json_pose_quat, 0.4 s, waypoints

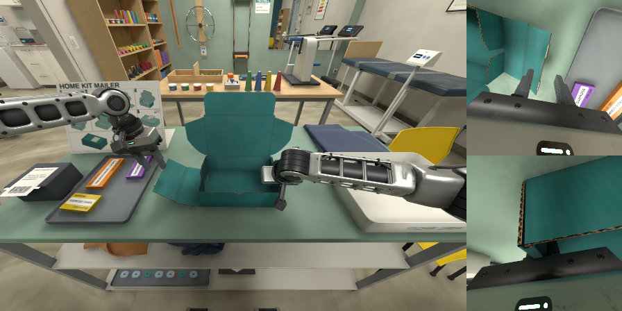R 483 -138 25, 49 0 -87, 1 100 0, 10. L 483 250 105, 0 -17 -98, 0 98 -17, 42. Base. Head 0 40. Camera 125 0 448, 77 0 -64, 0 -100 0
{"right": {"position": [0.483, -0.138, 0.025], "rotation": [0.253, 0.002, 0.968, -0.001], "gripper": 0.010}, "left": {"position": [0.483, 0.250, 0.105], "rotation": [0.000, -0.001, -0.996, 0.087], "gripper": 0.042}, "base": [0.000, 0.000, 0.000], "head": [0.000, 0.698]}

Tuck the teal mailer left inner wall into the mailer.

{"right": {"position": [0.483, -0.139, 0.020], "rotation": [0.259, 0.001, 0.966, -0.002], "gripper": 0.009}, "left": {"position": [0.483, 0.262, 0.062], "rotation": [0.001, 0.000, -0.992, 0.123], "gripper": 0.036}, "head": [-0.001, 0.699]}
